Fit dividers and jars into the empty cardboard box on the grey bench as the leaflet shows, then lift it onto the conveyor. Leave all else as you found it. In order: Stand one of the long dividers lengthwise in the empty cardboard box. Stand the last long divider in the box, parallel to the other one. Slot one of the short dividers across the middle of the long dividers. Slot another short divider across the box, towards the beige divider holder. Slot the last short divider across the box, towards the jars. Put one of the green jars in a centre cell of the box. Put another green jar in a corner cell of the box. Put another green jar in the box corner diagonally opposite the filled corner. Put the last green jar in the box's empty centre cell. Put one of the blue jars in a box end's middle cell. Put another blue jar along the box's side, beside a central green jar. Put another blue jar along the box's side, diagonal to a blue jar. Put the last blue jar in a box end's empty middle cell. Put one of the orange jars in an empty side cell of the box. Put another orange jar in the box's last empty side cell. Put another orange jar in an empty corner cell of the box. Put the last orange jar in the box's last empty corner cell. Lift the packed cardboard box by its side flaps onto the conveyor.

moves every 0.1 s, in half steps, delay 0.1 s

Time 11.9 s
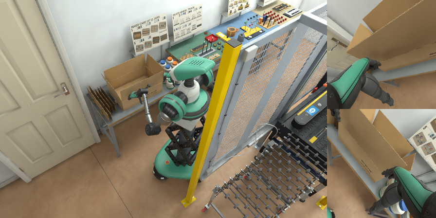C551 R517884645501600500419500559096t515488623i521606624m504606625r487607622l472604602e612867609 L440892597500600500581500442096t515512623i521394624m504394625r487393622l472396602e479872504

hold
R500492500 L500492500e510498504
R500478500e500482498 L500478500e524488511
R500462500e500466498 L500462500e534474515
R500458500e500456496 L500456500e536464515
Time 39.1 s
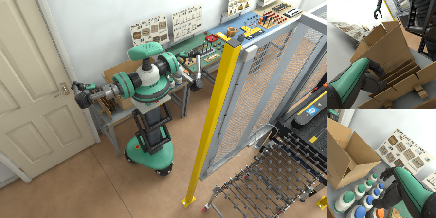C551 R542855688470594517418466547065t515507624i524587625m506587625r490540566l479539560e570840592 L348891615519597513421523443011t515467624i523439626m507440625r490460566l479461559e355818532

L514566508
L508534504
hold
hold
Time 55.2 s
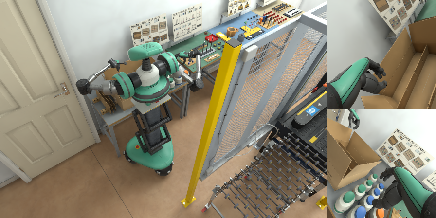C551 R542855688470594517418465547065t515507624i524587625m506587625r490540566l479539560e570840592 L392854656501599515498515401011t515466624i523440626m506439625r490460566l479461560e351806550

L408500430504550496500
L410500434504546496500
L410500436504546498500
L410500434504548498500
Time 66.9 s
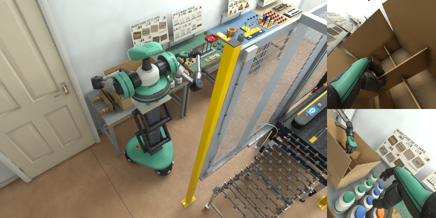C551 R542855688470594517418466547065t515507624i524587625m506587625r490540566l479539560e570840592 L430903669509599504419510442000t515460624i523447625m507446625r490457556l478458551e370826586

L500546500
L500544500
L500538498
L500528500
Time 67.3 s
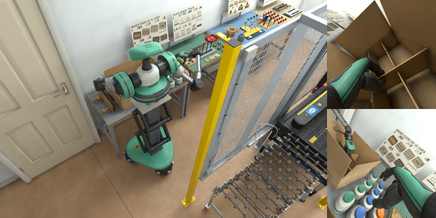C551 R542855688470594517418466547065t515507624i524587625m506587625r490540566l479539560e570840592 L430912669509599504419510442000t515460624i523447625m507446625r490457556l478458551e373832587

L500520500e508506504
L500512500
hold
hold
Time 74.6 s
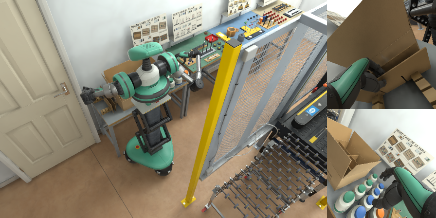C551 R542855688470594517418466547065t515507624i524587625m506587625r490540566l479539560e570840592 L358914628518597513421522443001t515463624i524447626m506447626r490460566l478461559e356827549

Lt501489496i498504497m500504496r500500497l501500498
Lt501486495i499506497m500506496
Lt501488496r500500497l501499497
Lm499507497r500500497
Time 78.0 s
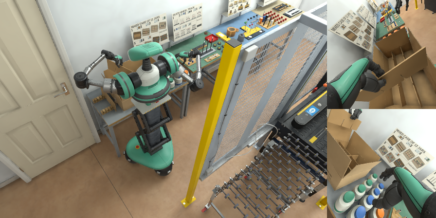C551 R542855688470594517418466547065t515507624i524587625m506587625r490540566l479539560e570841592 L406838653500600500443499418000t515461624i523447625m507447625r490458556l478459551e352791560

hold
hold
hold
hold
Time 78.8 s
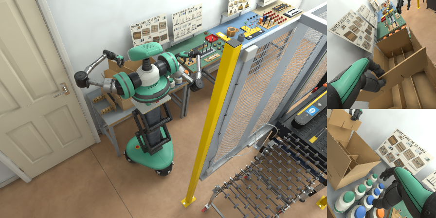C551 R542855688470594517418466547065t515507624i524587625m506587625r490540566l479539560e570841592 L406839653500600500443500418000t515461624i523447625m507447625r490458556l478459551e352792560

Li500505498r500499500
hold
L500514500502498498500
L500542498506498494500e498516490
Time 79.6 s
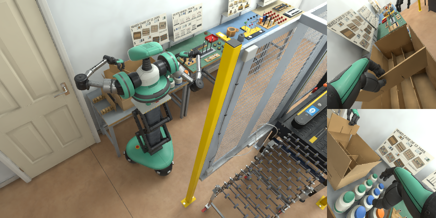C551 R542855688470594517418466547065t515507624i524587625m506587625r490540566l479539560e570840592 L406854653505600505442507419000t515461624i524446625m507447625r490457556l478459551e351799558

L502596500502514498500
L500594500502514500500
L500586500502514500500e508534514
L500574498500512500500
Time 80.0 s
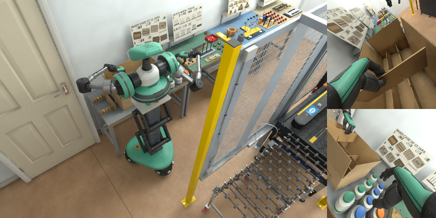C551 R542855688470594517418466547065t515507624i524587625m506587625r490540566l479539560e570840592 L407877653507600506434509426000t515461624i524446625m506447625r490457556l478459551e352808560

L500550500500508500500
L500524498
hold
hold
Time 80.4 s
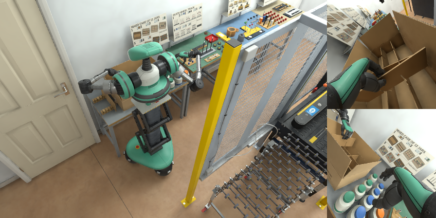C551 R542855688470594517418466547065t515507624i524587625m506587625r490540566l479539560e570840592 L407884653507600505431509428000t515461624i524446625m506447625r490457556l478459551e353811562

hold
hold
L500502502500514500500
L498506504500526500500
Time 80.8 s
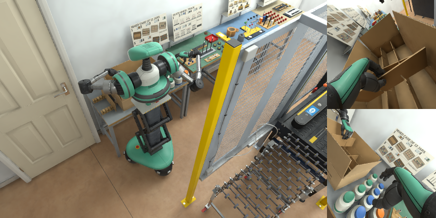C551 R542855688470594517418466547065t515507624i524587625m506587625r490540566l479539560e570840592 L407883653507600505429509431000t515461624i524446625m506447625r490457556l478459551e353812562

L498508504498532498500
L498510502498528498500
L500516502500518498500
L498526500
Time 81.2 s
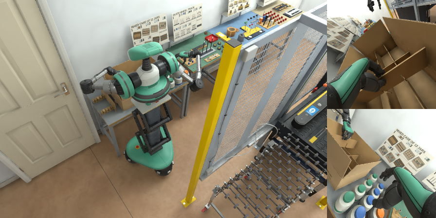C551 R542855688470594517418466547065t515507624i524587625m506587625r490540566l479539560e570840592 L406887653509600503417509446000t515461624i524446625m506447625r490457556l478459551e355816566

L500534500
L500540500
L500544500i498505498m499505498e508516510
L500544500e508514510
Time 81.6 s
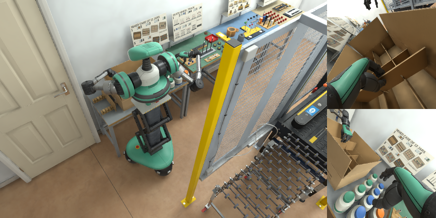C551 R542855688470594517418466547065t515507624i524587625m506587625r490540566l479539560e570840592 L406894653509600503417509445000t515461624i524446625m506447625r490457556l478459551e357819567

L500528500500500500500
hold
hold
hold
hold
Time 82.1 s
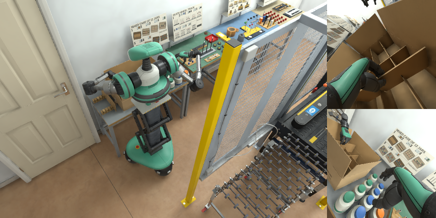C551 R542855688470594517418466547065t515507624i524587625m506587625r490540566l479539560e570840592 L406898653509600503417509445000t515461624i524446625m506447625r490457556l478459551e358821568

L500510498502498500500t501490496m500505498
L502522496504498502500t501492497i499504498m500504498
L502532496502498502500t501493497
L502536500498498506500t501493498i499503499m500503498
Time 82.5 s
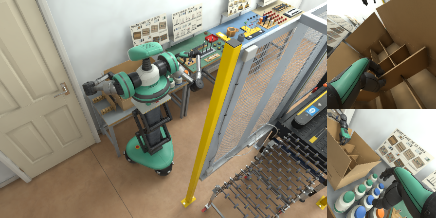C551 R542855688470594517418466547065t515507624i524587625m506587625r490540566l479539560e570840592 L406902653508600504417509445000t515461624i523447625m506447625r490457556l478459551e358823567

L504540502488500518500t501494498
L506540504481500530500m500502499
L508538506479500533500t500494498i500503499
L506534504481500532500e524480565
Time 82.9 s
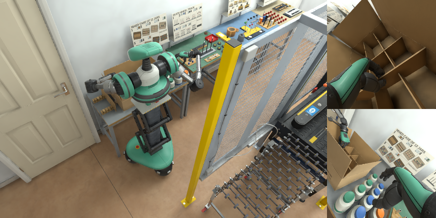C551 R542855688470594517418466547065t515507624i524587625m506587625r490540566l479539560e570840592 L407910653491599493417489445000t515462624i523447625m506447625r490457556l478459551e361821577

L502528502487500520500t500494498i500502499l500500501
L500522500
L498512498500500502500r500500501
hold
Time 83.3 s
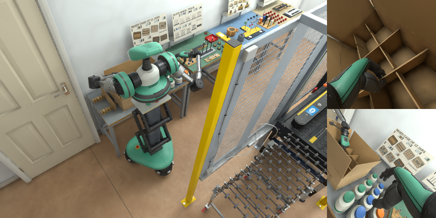C551 R542855688470594517418466547065t515507624i524587625m506587625r490540566l479539560e570840592 L407915653483598488419479445000t515462624i524447625m506447625r490457556l478458551e364821583

hold
hold
Lt500495499i500501500m500501500
Lt500498500
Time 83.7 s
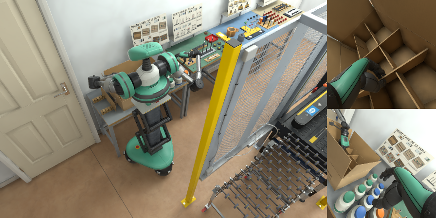C551 R542855688470594517418466547065t515507624i524587625m506587625r490540566l479539560e570840592 L407915653482598488419479445001t515462624i524447625m506447625r490457557l478458552e364821583

Lt500501500i500499500m500499500
L500502500i500499500m500499500
Lt500502500i500497500m500498500
Lt500502500i500497500m500497500
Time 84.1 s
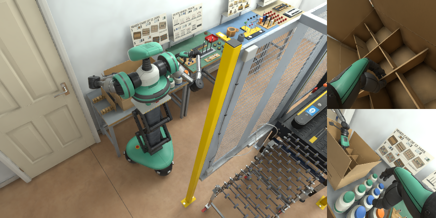C551 R542855688470594517418466547065t515507624i524587625m506587625r490540566l479539560e570840592 L407915653482598488419479445003t515464624i524445625m506445625r490457557l478458552e364821583

Lt500505500i500494500m500493500r500501501l500501501
Li500494500r500502504l501502503
Lm500495500r500500504l500501502
Lr500500504l501501506
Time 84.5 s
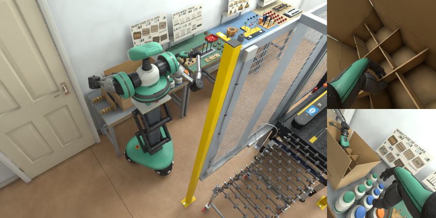C551 R542855688470594517418466547065t515507624i524587625m506587625r490540566l479539560e570840592 L407915653482598488419479445014t515468624i524439625m506438625r490458560l478460554e364821583

L500496500r500500503
L500476500i500499500
L500452500r500500502
L498430500r500500502l500500501
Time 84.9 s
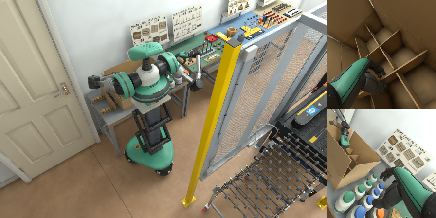C551 R542855688470594517418466547065t515507624i524587625m506587625r490540566l479539560e570840592 L407910653482598488419479445016t515469624i524438625m506438625r490458563l478461559e363818582

L498416500t500498500i500502500m500502500r500501503e480454489
L498396500t500497500i499501500m500501500r500501502e478444487
L500378500t501493498i499502499m500503499r500501498l501500498e480436487
L500368500t501500500i500499500m500500501r500501500l501500500
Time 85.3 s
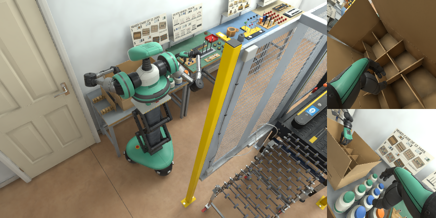C551 R542855688470594517418466547065t515507624i524587625m506587625r490540566l479539560e570840592 L407890653482598488419479445011t515466624i523439625m506439625r490459565l478461559e358807579

L498364500t500497499i500502500m500502499r500500499l501500500
L484368492500500496500t500497499i500502500m500502499r500500497l500500498
L464376481502500492500t499502501i500500501m500500501r500500501l500500501e477456445
L433404464508498486500t500502500i500499500m500500501l500500501e472474415
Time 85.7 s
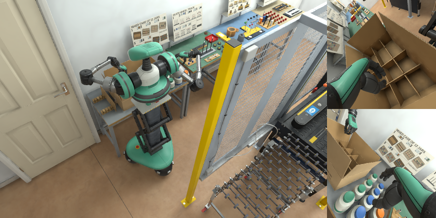C551 R542855688470594517418466547065t515507624i524587625m506587625r490540566l479539560e570840592 L404862651485598490418482445007t515463623i523440625m506441624r490460563l479461557e354797571

L403434449513498480500t500498500i500501500m500502500r500499500l501500500e473496389
L384468439515498476500t500502501i501500500m500499500r500500501l500500501e479516375
L376488435517498474500m500499500e491522382
L374510435517498474500i500499500e501528394
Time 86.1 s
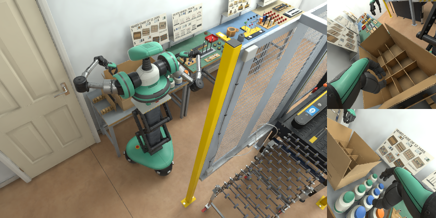C551 R542855688470594517418466547065t515507624i524587625m506587625r490540566l479539560e570840592 L383853640500600501418500443010t515466624i524440625m506440625r490460566l479461559e350798547

L378522439517496474500e506522416
L399556449515496476500
L425590464510498482500
L462616483506500488500
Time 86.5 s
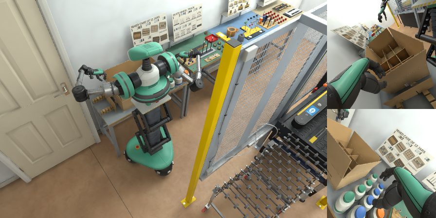C551 R542855688470594518419465547065t515507624i524587625m506587625r490540566l479539560e570840592 L362864630516598512421520442012t515467625i524439625m506440625r490460566l478461560e351804534

L494628502
L516632512e503544540
L522624517e505542546
L520600513
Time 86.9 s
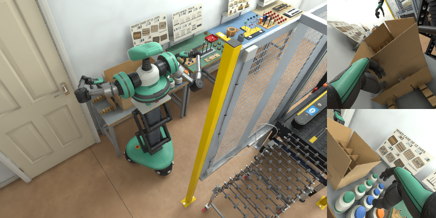C551 R542855688470594517418466547065t515507624i524587625m506587625r490540566l479539560e570840592 L364893632519597513421523443012t515467625i524439625m506440625r490460566l478461560e352813542

L516572508
L508538504
hold
hold
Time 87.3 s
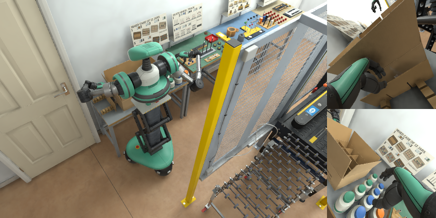C551 R542855688470594517418466547065t515507624i524587625m506587625r490540566l479539560e570840592 L365900632518597513421522443012t515467625i524439625m506440625r490460566l478461560e353818546

L500498500
L500502500
L500516502
L502532502
L502542502
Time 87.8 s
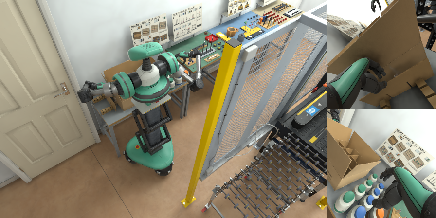C551 R542855688470594517418466547065t515507624i524587625m506587625r490540566l479539560e570840592 L365904633518598513421522443012t515467625i524439625m506440625r490460566l478461560e354820547

L500542502
L500538500
L500530500
L498524500
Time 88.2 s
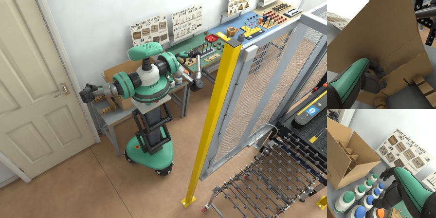C551 R542855688470594517418466547065t515507624i524587625m506587625r490540566l479539560e570840592 L365912633518598513421522443012t515467625i524439625m506440625r490460566l478461560e356824550

L498520500e504506510
L500512498e502502506
Le500498500
hold
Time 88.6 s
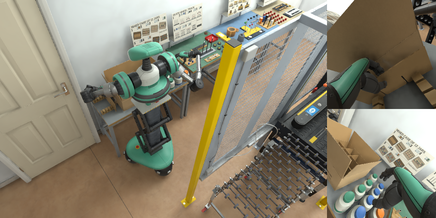C551 R542855688470594517418466547065t515507624i524587625m506587625r490540566l479539560e570840592 L365914633518598513421522443012t515467625i524439625m506440625r490460566l478461560e356825551

Lt500496500i500502500m500503500
Lt500494500i500504500m500505500
Lt500494500m500505500
Lt500495500i500504500m500505500
Lt500495500i500504500m500505500
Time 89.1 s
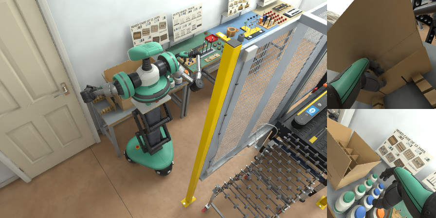C551 R542855688470594517418466547065t515507624i524587625m506587625r490540566l479539560e570840592 L365914633518598513421522443002t515461625i524443625m506444626r490460566l478461560e356825551

Lt500500499i500504500m500500499
Lt500500499i500505500
Lt501492497i499501499m500504498
Lt501485496i499503498m499507498r500500497l501500497
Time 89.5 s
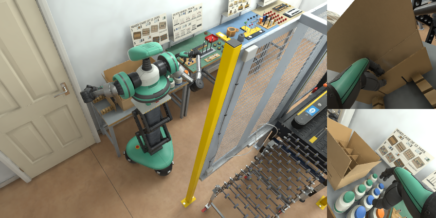C551 R542855688470594517418466547065t515507624i524587625m506587625r490540566l479539560e570840592 L365914633518598513421522443002t515462625i524446626m506445625r490460566l478461560e356825551

Lt502481494i498504497m499509497
Lt502484494i499506497r500500497
Lr500500497l501500497
Li499507498r500500497
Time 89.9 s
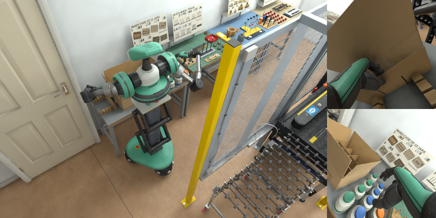C551 R542855688470594517418466547065t515507624i524587625m506587625r490540566l479539560e570840592 L365914633518598513421522443000t515459624i524445625m506445626r490460563l479461557e356825551

Lr500500497
Lt501485495m499509496r500500497l500500498
L500498500
L502488502494500510500r500499497l500499498
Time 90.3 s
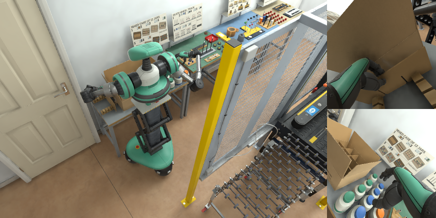C551 R542855688470594517418466547065t515507624i524587625m506587625r490540566l479539560e570840592 L365914633518598513421522443000t515460625i524445625m506446626r490460559l479461554e356825551

L506478506485500520500
L506466506481500526500
L504456502483500524500m500509495r499499499l500499499
L490434494490500516500e484446484
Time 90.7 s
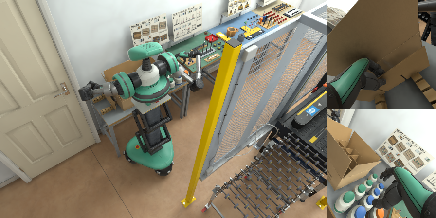C551 R542855688470594517418466547065t515507624i524587625m506587625r490540566l479539560e570840592 L365908633503600502419503441000t515460625i524446625m505446626r490459557l479460552e353817551

L480410485e485444470
L476388483r500498499l500499499
L480376485
L484370488500498500500
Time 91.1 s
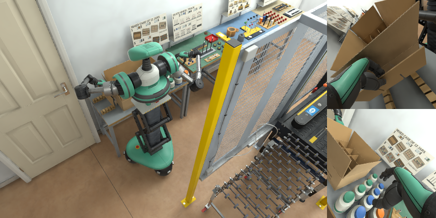C551 R542855688470594517418466547065t515507624i524587625m506587625r490540566l479539560e570840592 L361887630500600501419500441000t515460625i524446625m506447625r490457556l478458551e351806543

L486370492
L488368494498498498500e501458472
L490368494498498498500e501458480
L496368498
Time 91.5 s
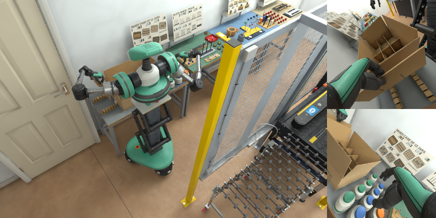C551 R542855688470594517418466547065t515507624i524587625m506587625r490540566l479539560e570840592 L359859628499600501420500440000t515460625i524446625m506447625r490457556l478458551e351797536

L508374502498496500500
L533384521498494500500
L561406538500492498500
L589442554500492498500
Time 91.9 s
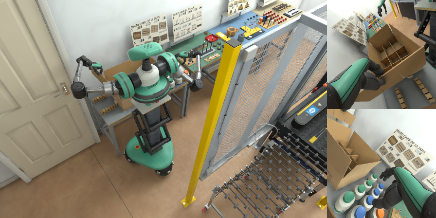C551 R542855688470594518418466547065t515507624i524587625m506587625r490540566l479539560e570841592 L365836632500600500423500436000t515460625i524446625m506447625r490457556l478458551e351792537

L604474565500490500500e497480554
L612498569500490500500e498480566
L612506569500490500500e502480572
L612512569500490500500e508480582
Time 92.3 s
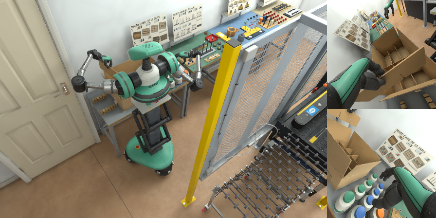C551 R542855688470594517418466547065t515507624i524587625m506587625r490540566l479539560e570839592 L387833646499600500428499431000t515460625i524446625m506447625r490457556l478458551e351788550

L610512569502490500500e514482586
L610508569502490498500e522482593
L612508569502490498500e530478595
L612508569502488500500e539478599
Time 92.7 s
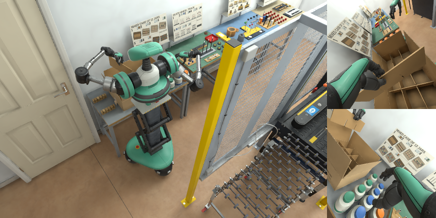C551 R542855688470594517418466547065t515507624i524587625m506587625r490540566l479539560e570840592 L410835660500600499433499426000t515460625i524446625m506447625r490457556l478458551e355784570

L612508569502488500500e549478599
L612508569502490500500e560478598
L610510569502490500500e570482596
L608510569502490500500e576484588
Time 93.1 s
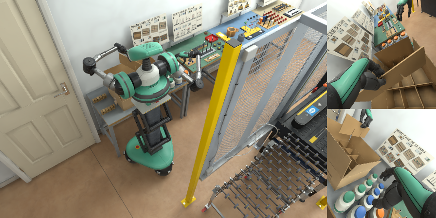C551 R542855688470594517418466547065t515507624i524587625m506587625r490540566l479539560e570840592 L434837674500600499438499421000t515460625i524446625m506447625r490457556l478458551e367779590

L602508565502490500500e580488580
L585508552502492500500e570494562
L561506538504494500500
L529504521
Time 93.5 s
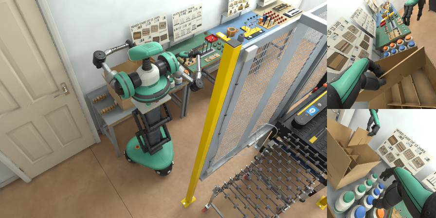C551 R542855688470594517418466547065t515507624i524587625m506587625r490540566l479539560e570840592 L452839685500600499443499418000t515460625i524446625m506447625r490457556l478458551e382778604

L508498508
hold
hold
hold
